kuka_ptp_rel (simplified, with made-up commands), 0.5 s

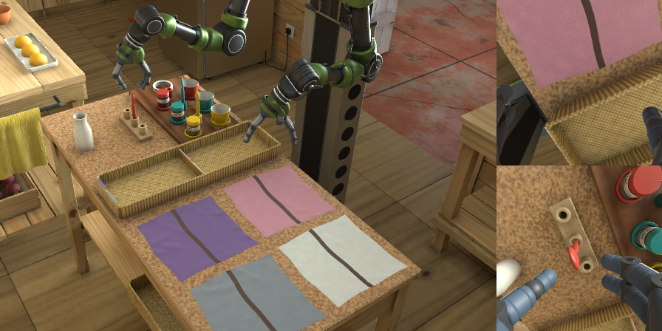R joints -4 14 108 -14 -85 -161, 587 -215 180, 0 0 -100, -95 32 0, 45, tips 0 -32 145, 12 30 147, -12 30 147. L joints 12 -29 139 28 -77 139, 338 222 125, 5 -1 -100, 86 -51 5, 126, tips 0 75 145, 12 -74 147, -12 -74 147. Torso joints 665. Base. Camera 1288 1381 1183, -47 -63 -61, -82 58 3

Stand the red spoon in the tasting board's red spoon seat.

R: PTP_REL {A1 0.08, A2 -1.35, A3 -3.52, A4 -0.14, A5 4.72, A6 1.12}
